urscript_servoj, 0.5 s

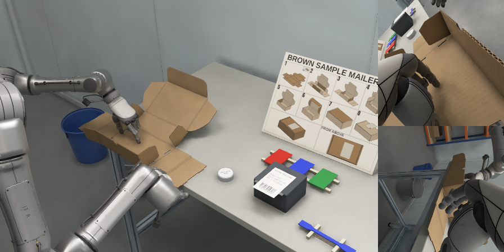R joints -16 24 5 120 69 -63 -108, 468 -313 845, 73 6 -68, -2 100 7, 87, tips 10 -1 134, 25 103 136, 7 102 135, -11 104 132. L joints 36 28 -51 91 65 -59 -41, 592 44 817, 9 -1 -100, -3 100 -1, 55, tips 11 -1 133, 14 -99 135, 7 -47 79, -10 -44 70. Torso joints 832. Base. Camera -249 -1177 1846, 56 60 -57, 69 -72 -8
servoj([-0.2738, 0.4168, 0.0861, 2.1022, 1.2118, -1.0939, -1.8854]) # right
rq_move(40) # right
set_thumb([0.010, -0.001, 0.134]) # right
set_index([0.025, 0.103, 0.136]) # right
set_middle([0.007, 0.102, 0.135]) # right
set_ring([-0.011, 0.104, 0.132]) # right
servoj([0.6287, 0.4928, -0.8852, 1.5860, 1.1350, -1.0238, -0.7210]) # left
rq_move(120) # left
set_thumb([0.011, -0.001, 0.133]) # left
set_index([0.014, -0.099, 0.135]) # left
set_middle([0.007, -0.047, 0.079]) # left
set_ring([-0.010, -0.044, 0.070]) # left
set_torso([0.832])
set_base([0.000, 0.000, 0.0000])

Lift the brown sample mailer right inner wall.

servoj([-0.3041, 0.3835, 0.1351, 2.0962, 1.2409, -1.0993, -2.0213]) # right
servoj([0.6246, 0.4850, -0.8918, 1.5584, 1.1447, -1.0168, -0.7416]) # left
rq_move(126) # left
set_thumb([0.011, -0.004, 0.134]) # left
set_index([0.017, -0.098, 0.136]) # left
set_base([0.000, 0.000, 0.0001])
